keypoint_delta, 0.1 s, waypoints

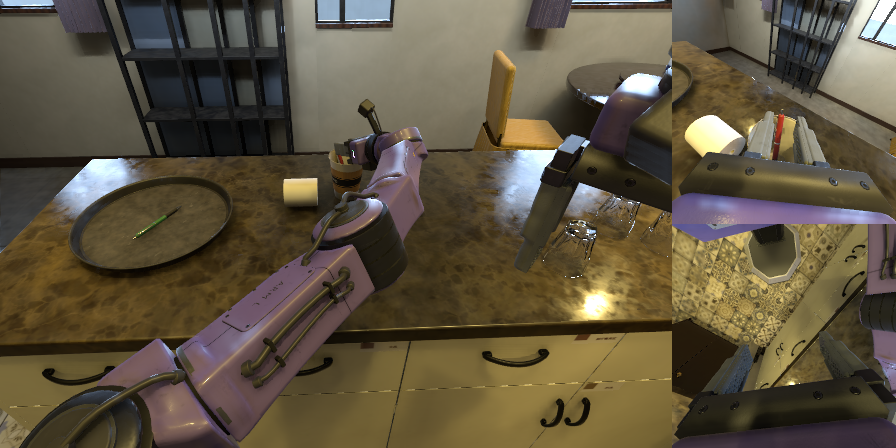R 183 183 162, 0 100 0, -74 0 68, 94. L 24 398 790, -50 36 79, 85 0 53, 30. Camera 533, 0 63 78, 100 0 0

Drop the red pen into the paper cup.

R500500499 L507466480521499514480499488
